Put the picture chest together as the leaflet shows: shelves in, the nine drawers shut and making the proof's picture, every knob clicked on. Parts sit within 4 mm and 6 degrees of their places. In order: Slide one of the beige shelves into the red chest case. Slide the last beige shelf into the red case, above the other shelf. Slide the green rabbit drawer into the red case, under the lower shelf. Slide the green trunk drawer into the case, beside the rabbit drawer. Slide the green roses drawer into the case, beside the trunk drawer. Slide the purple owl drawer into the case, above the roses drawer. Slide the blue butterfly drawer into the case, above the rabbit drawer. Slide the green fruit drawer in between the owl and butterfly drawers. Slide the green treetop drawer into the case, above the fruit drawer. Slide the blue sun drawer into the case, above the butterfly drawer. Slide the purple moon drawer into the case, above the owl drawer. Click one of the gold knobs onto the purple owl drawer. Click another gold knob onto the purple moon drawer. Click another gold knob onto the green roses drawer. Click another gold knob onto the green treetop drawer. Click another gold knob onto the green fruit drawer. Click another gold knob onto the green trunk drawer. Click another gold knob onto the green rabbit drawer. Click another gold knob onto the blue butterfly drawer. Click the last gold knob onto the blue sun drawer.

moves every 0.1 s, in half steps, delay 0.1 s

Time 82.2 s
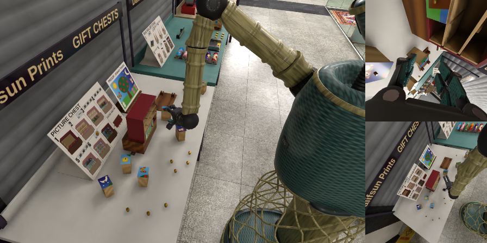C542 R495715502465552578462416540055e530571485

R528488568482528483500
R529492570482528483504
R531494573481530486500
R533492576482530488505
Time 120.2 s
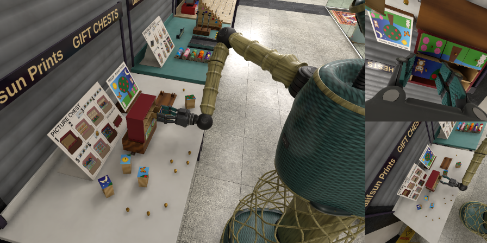C542 R483713497403500523477500403058e568637572

R489498502
R489498502
R489500502
R491500501
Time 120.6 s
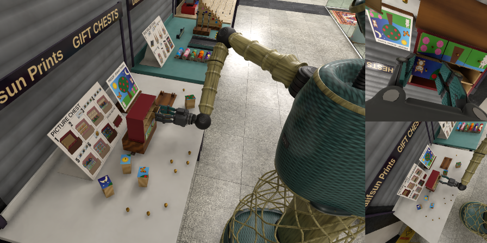C542 R480713498403500523477500403058e567637572

R491500501
hold
R499498498
hold
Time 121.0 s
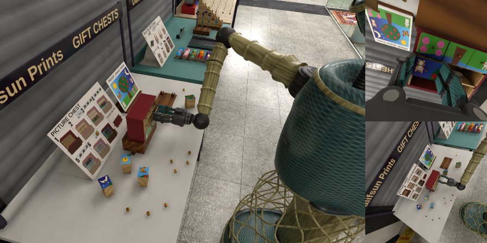C542 R478713498403500524476500403058e567637572

hold
R500500500500500500514
R500500500500500500510
hold
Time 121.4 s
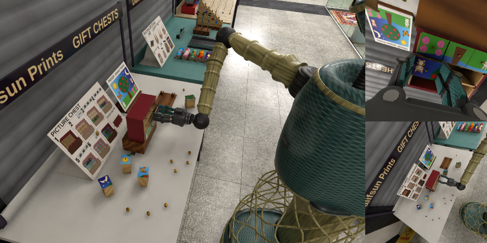C542 R478713498403500524476500403061e567637572

hold
hold
hold
R501500497500500500506
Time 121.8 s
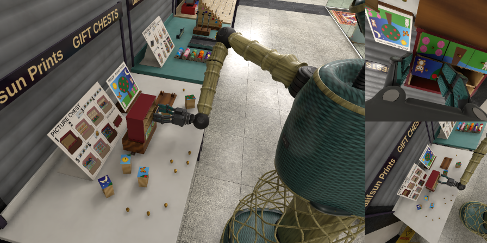C542 R478713498403500524476500403070e567637572

Re496496498
hold
R503498498
R511498498
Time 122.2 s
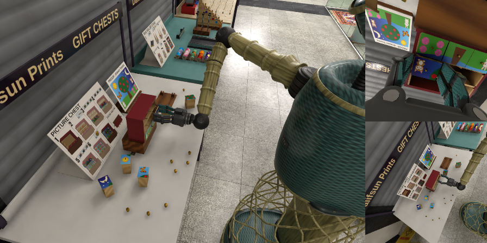C542 R478713498403500523477500403068e566636571

R512500497
R511500498
R509500496
R509500496
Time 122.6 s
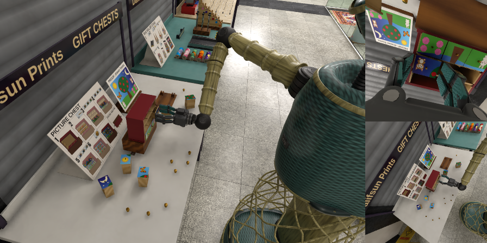C542 R481713498403500524476500403068e567637572

hold
hold
R502498499500500500460
R502498499500500500460
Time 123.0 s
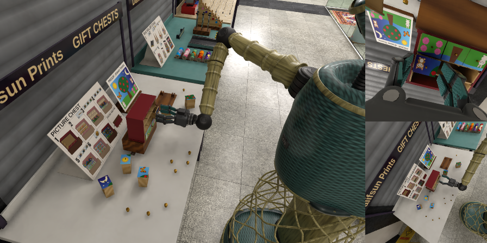C542 R482713497403500524476500403068e567637572

R502500499500500500460
R499500498500500500466
hold
hold
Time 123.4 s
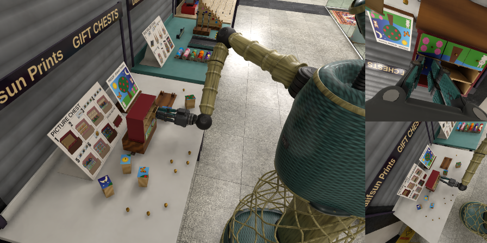C542 R482713497403500524476500403020e567637572

hold
R497498499
R494500502
R491500501
R491498501
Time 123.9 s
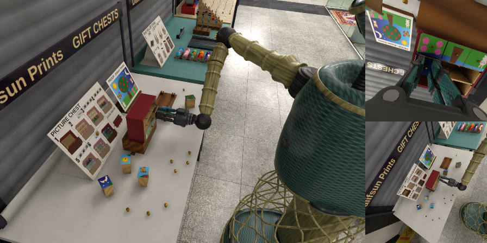C542 R481713497403500524476500403020e567637572

R491498501
R491500501
R491500501
R491498501
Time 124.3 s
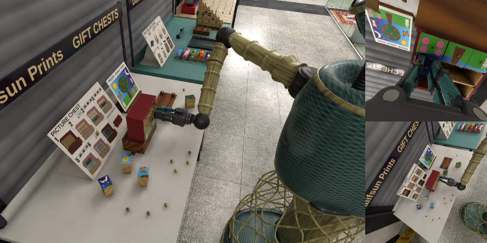C542 R479713498403500524476500403020e567637571

R491498501
R491500501
R502500499
hold
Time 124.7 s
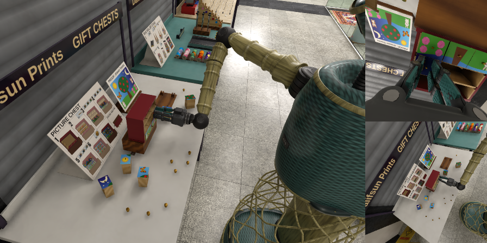C542 R478713498403500524476500403020e566637571

hold
R499498498
hold
hold
R523500492500496500500
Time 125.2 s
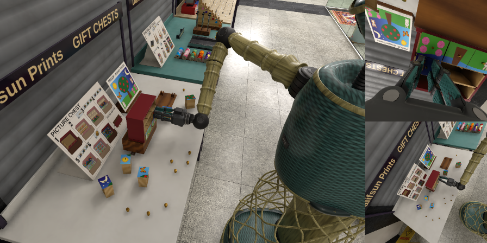C542 R478713498403500524476500403020e567637571

R544500483501492497500
R541500468504482492500
R526500449507470488506
R509502434507466486500
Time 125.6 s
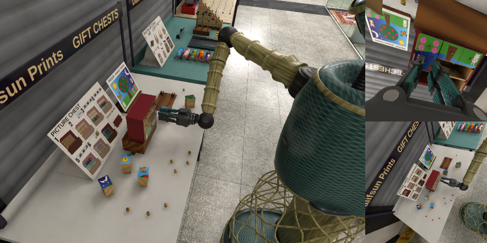C542 R485713494401502517483502401020e570636574

R501504425509466485505e489470491
R493504421509466485500
R489506421511466483504
R486504421511466483500
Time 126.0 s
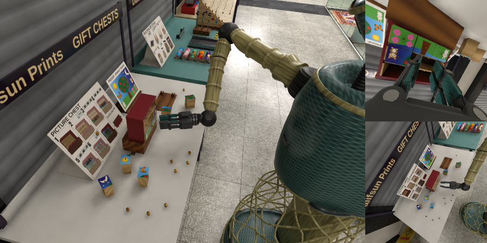C542 R485714479401513492509508401031e569630573

R484504424512466482504e466452470
R484506429514468481500
R484508432514468481504
R483508437514468481500
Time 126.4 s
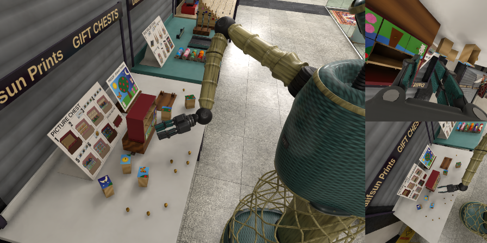C542 R482716463408527471534514407039e561621566

R484506443516470480504
R485506448517472482500
R485506448517472482503e452418426
R487508451518472481500e445398402
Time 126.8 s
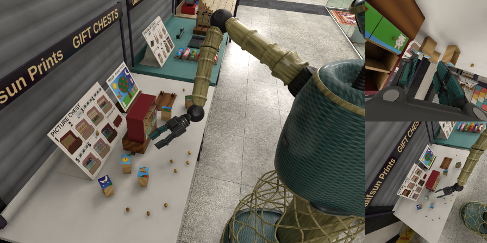C542 R479717451420541456554518418047e553609557

R486508457520472480504e446394389
R486508461521474481500e452402383
R489506464521476481504e462414384
R488506467523476480500e470426388
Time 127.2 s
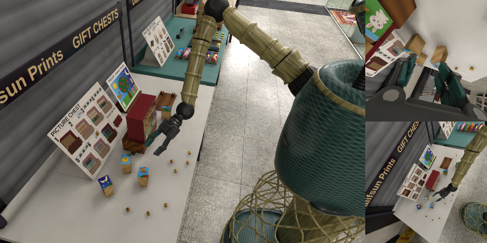C542 R475719440439559447574520436055e542588534

R489504469526476481500e475440399
R490506471526476481500
R489504472526478481500
R489502476527480482500
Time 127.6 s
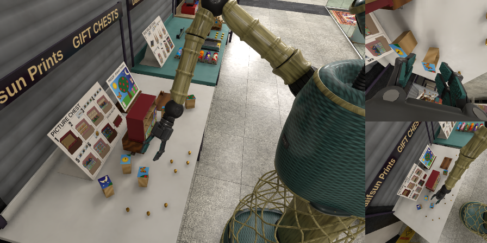C542 R473721433459576450587518455059e536576514

R490502473527480482505
R492500469527480482500e483490437
R493500471528480484500e484494439
R490500473531482485497
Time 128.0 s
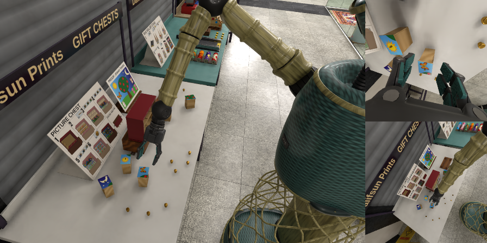C542 R471722427477590462595513472064e533572500

R489498469531484485500e481496419
R490496463531486485500
R489496462532488486500
R492498469528490489500
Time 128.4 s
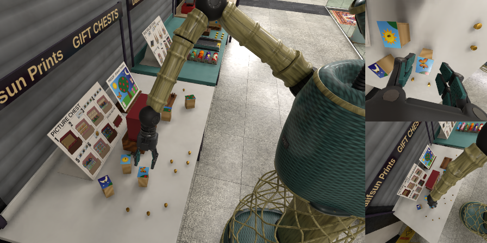C542 R469721421492598481599506487061e529571484

R495500477522492493500
R497504488514494496500
R499508496509496496500
R499508498
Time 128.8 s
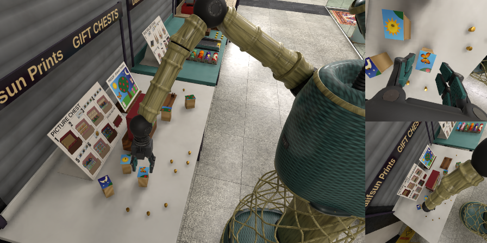C542 R467721416499600498600501494061e527572468

hold
hold
hold
hold
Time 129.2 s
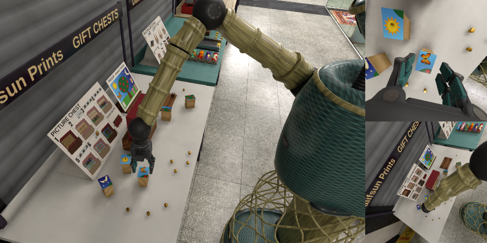C542 R467722415500600500600500495061e526573466

hold
R498510501500500500503
R499520503
R498526501500502500495
R497526499500502500494
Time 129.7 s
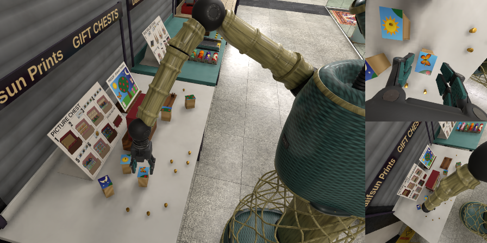C542 R467724416500600500600500495064e525574466

R500524500
R502518499
R502510499
R502506499
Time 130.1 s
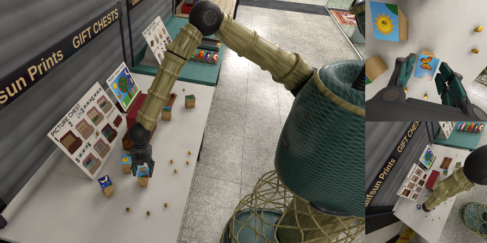C542 R467730416500600500600500494058e523578465

hold
R500500500501500502503
R500498500501500502478
hold
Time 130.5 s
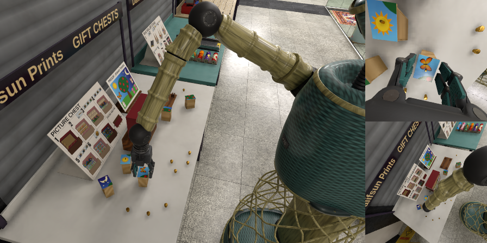C542 R467731416500600500600500494060e523578464

hold
R500500500
hold
hold
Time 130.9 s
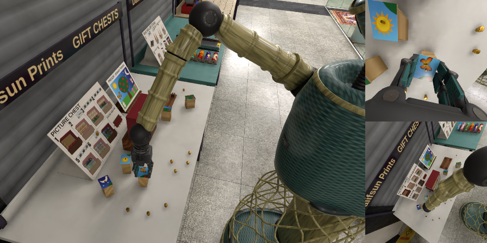C542 R467731416499600500600501494045e523578464

R500478500502498499500
R503458505503494498500
R518458527511486495500
R531472551521478491500
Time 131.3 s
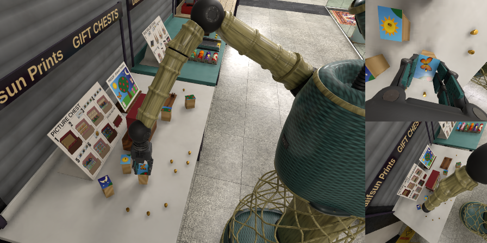C542 R467725417501600502600500497045e525575465

R537480560525472491500
R538484558527472490500
R537486557528472491500
R535488553528472491500
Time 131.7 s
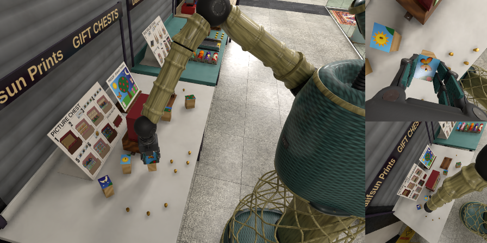C542 R475721430505598521598492517045e529568464

R533490550527472490500
R530490545525474491500
R529492541525474491500
R527490537527472490500
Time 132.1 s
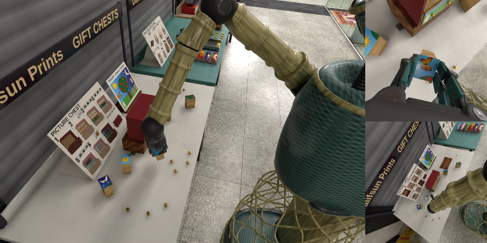C542 R482719439505593537593482532045e531564457

R522492533528472491500e513494439
R520492530526472492500
R519494528527472490500
R518492527527472490500
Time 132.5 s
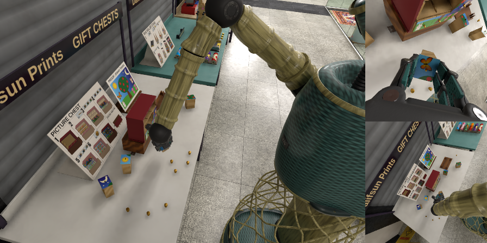C542 R487717448500582557581467548045e534563446

R516494525526474492500e505506449
R514494522526474492500e495510482
R513496520526472492500e485516510
R510498519526472492500e488518503
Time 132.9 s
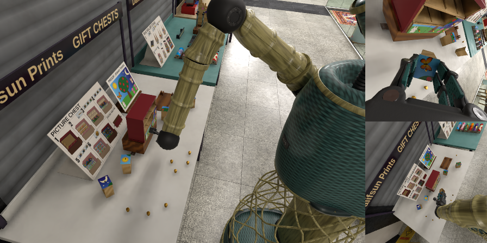C542 R491715453492570571568451555045e535564438

R509498518526474492500e488520500
R509496513526474492500e488520496
R509496511524472493500e486520500
R508498512524472493500e485522495
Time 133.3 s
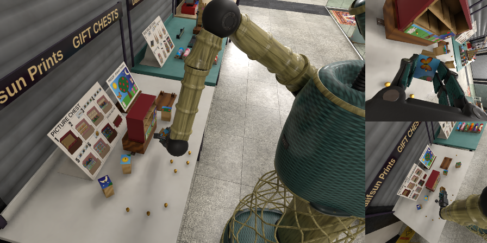C542 R492714457479556580552437557045e532568439

R506498513526472492500e482526502
R505496508526472492500e483526499
R504498507526472495500e482528505
R502498506524472496500e487526494
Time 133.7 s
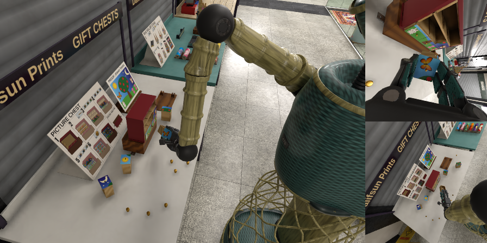C542 R494714459464542584536424554045e528573439

R503498508524472493500e490524485
R502496506526472495500e486526497
R502498503524472496500e483530504
R502500506524470496500e482532509
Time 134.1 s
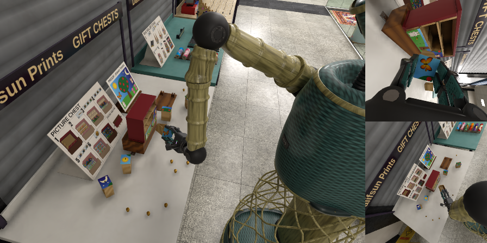C542 R494713460448528580522413545045e525578438

R501500504524470496500e488528493
R502500503524470496500e494524473
R501496502524470496500e490526492
R499498503522470497500e488526500
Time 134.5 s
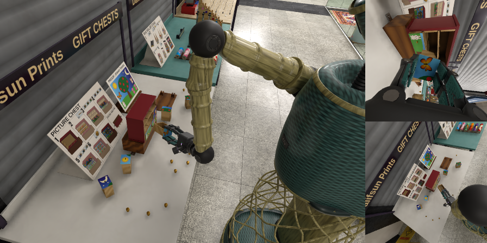C542 R494713461431516570510406532045e523584437

R498502508521470498500
R498500504522468500500e499524465
R500498500522468500500e489526495
R499498503521468498500e487526506
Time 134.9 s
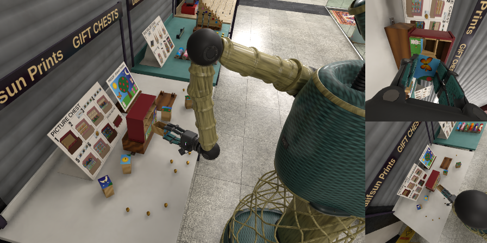C542 R493713462416507554503402518045e521590433

R497500509519468500500
R496500508517468501500
R497498502514472500500e492520496
R497498502510478501500e488512525
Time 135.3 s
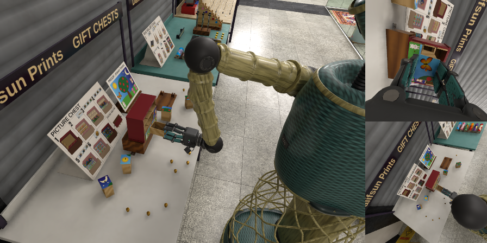C542 R493713463405501532500400504045e520595431

R488500508506486501500
R484502508503492501500
R490498499
hold
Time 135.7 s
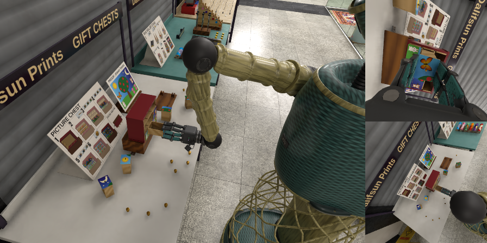C542 R490713464403500523500400500045e518597433

hold
hold
hold
hold
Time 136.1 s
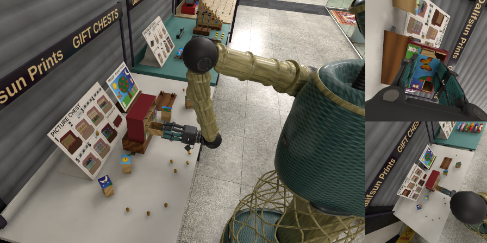C542 R490713464403500523500400500045e518597433

R498500501
R495500503
R492500503
R491500504
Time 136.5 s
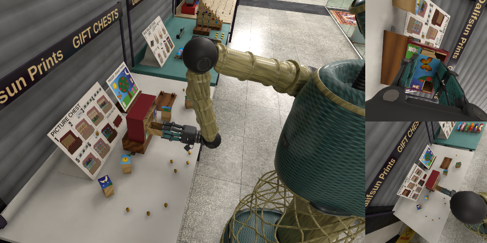C542 R489713465403500523500400500045e518597434

R491500504
R489498502
R489498502
R489498502
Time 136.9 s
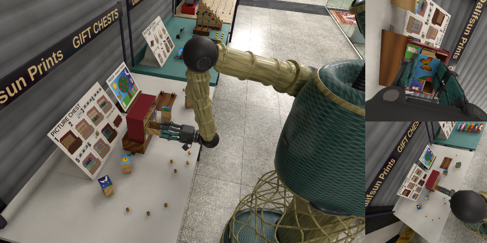C542 R487713465403500523500400500045e518596434

R491500501
R491500501
R489500502
R489498502
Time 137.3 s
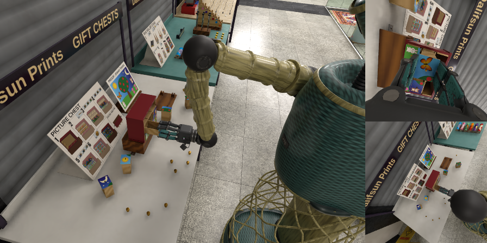C542 R485713466403500523500400500045e518596435

R491500501
R491500501
R489500502
R489500502
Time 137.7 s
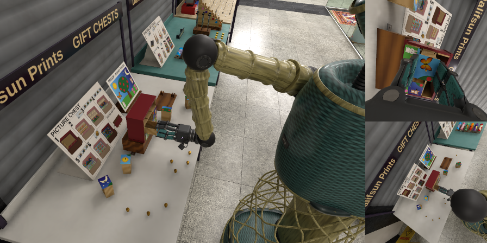C542 R482713466403500523500400500045e518595436

R489500502
R489498502
R489498502
R489500502
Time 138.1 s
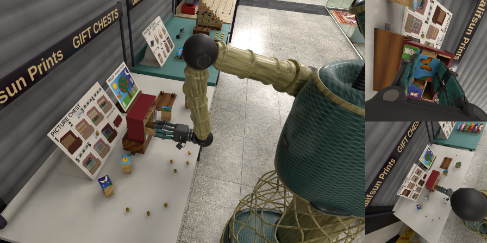C542 R480713467403500523500400500045e518595436

R491500504
R492500503
R491498501
R489498502
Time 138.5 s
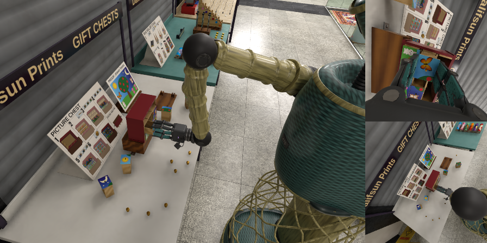C542 R478713467403500523500400500045e518595437

R489500502
R489500502
R489500502
R489500502
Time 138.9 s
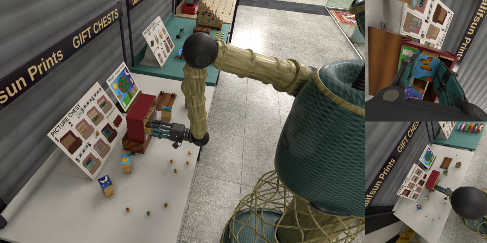C542 R475713468403500523500400500045e518595438

R491500501
R491500501
R489500502
R489500502
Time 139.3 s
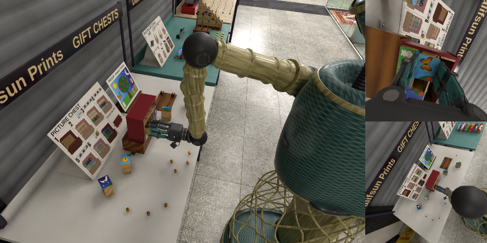C542 R473713468403500523500400500045e518594438

R494500502
hold
hold
R500500500501500502515
R500500500501500502510e502502492
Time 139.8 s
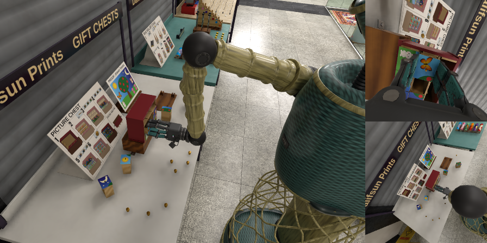C542 R472713469403500523500400500045e518594439

hold
hold
hold
R503500498
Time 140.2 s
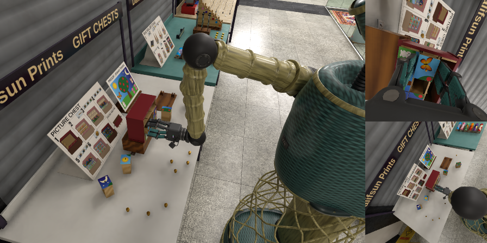C542 R472713469403499523501400500055e518595438

R508498497
R509498496
R509500496
R509500499
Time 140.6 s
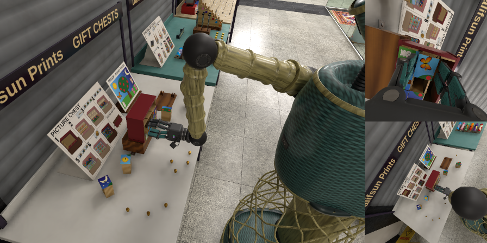C542 R473713468403499523501400500055e518595437

R509500499
hold
hold
R500498500500500500465
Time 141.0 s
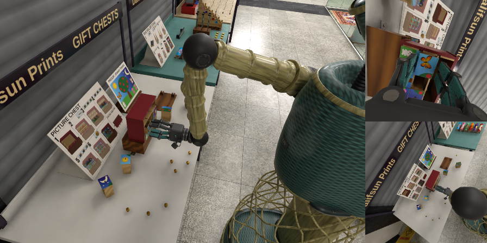C542 R475713468403499523501400500055e518595437

hold
hold
hold
hold
